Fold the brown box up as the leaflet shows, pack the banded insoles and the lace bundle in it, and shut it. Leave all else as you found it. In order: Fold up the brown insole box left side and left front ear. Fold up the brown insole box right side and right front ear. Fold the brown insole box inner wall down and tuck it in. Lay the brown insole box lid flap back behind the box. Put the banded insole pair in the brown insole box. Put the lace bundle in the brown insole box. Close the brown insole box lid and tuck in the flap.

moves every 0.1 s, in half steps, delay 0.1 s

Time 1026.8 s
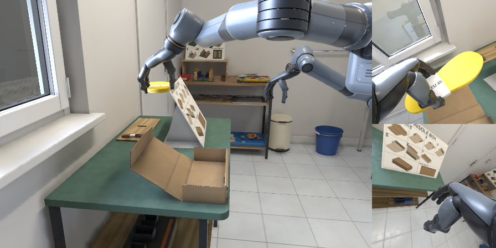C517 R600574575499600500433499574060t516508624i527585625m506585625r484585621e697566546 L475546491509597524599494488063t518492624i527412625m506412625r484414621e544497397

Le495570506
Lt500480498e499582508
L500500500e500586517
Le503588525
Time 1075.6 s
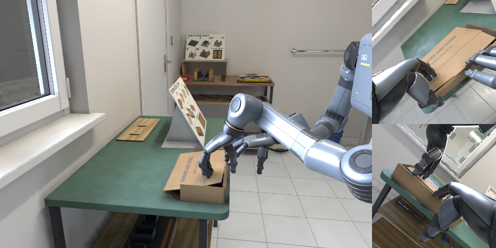C517 R548612481462592503408462503096t517487622i528599625m506607625r482607622e652589543 L525608460522597499593478469055t517490624i527417624m506418624r484417621e587569379

Ri500495501
hold
L494508502m500500501
Li500501501m500499501
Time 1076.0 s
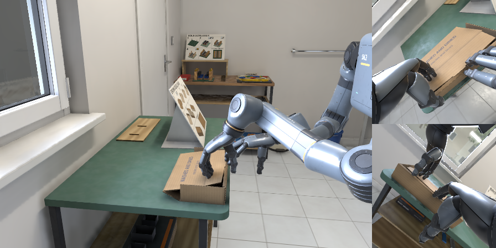C517 R548612481462592503408462503096t517487622i528599625m506607625r482607622e652589543 L525608460523597499593478469055t517490624i527417624m506419624r484417621e587569379

hold
hold
L489504505500500503500t500496500i500504500m500503500r500504500
L485498511501500509500t500495500r500505500
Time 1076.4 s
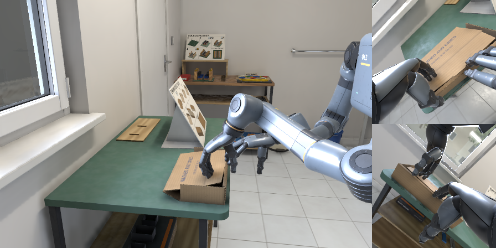C517 R548612481462592503408462503096t517487622i528599625m506607625r482607622e652589543 L525608461521598499593479469054t517489624i527419625m506419625r484418621e587569379

L482492513503500515500t500499500i500500499m500501500
L478492514504500519500t500491499i500504499m500503499
L475494510504500522500t501483498i499508499m500505499
L473500507503500525500t501480497i499511499m500506499
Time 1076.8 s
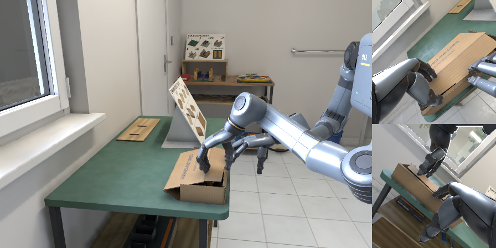C517 R548612481462592503408462503096t517487622i528599625m506607625r482607621e652589543 L520605463507600502595494469040t517480623i526424624m506423624r485422621e588569378

L475506503504500526500t500505501i500498501m500499501
Rr500500499 L480512502506500528500i501493501
L490516503505500531500i501491501m500496501e526514481
L497518500506500533500i500497500
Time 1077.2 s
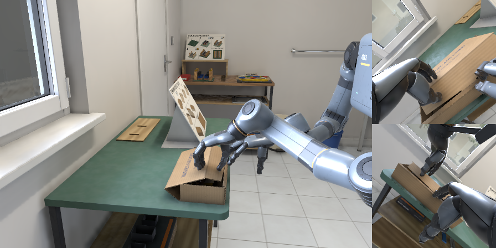C517 R548612481462592503408462503096t517487622i528599625m506607624r482607621e652589543 L516605464484599506594517469044t517483624i526422625m506423625r485422621e592572375

L502522499504500529500t500502500
Rm500479502 L499530498503500525500t500502500i500501500
L497532500503500518500
L494534499501498512500t500504500
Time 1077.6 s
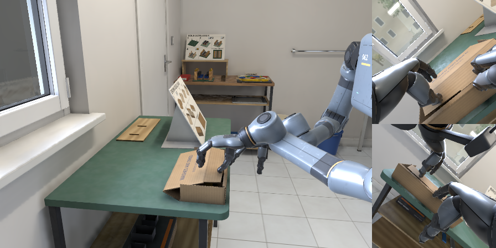C517 R548612481462592503408462503096t517487622i528599625m506608624r482607620e652589543 L517605464466593509588536470042t516481623i526422625m506422625r485422621e598575372

L492530499500498507500t501506501
Lt501507501
Lt501509501
Lt501510501
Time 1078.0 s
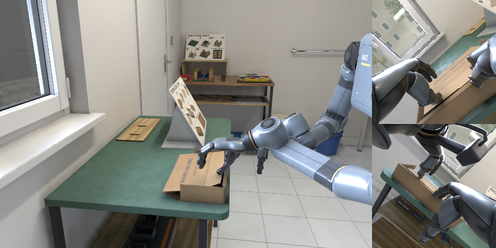C517 R548612481462592503408462503096t517487622i528599625m506608624r482607620e652589543 L517606464462592509587539470041t517480623i526422625m506422625r485422621e600576372

Lt500511501
Rm500478502 Lt500511501
Lt500512501
Lt500512501
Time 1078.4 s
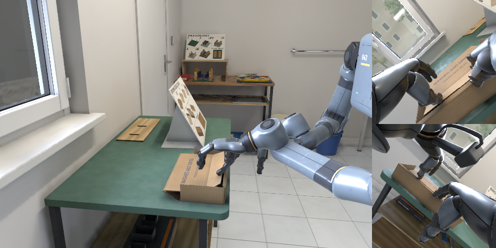C517 R548612481462592502408462503096t517487622i528599625m506607624r482607620e652589543 L516606464462592509587539470043t517481623i526422625m506422625r485422621e600576372

Lt500512501
Ri499494501 Lt500512501
L494514499499500496500t500513500
L491510501499500491500
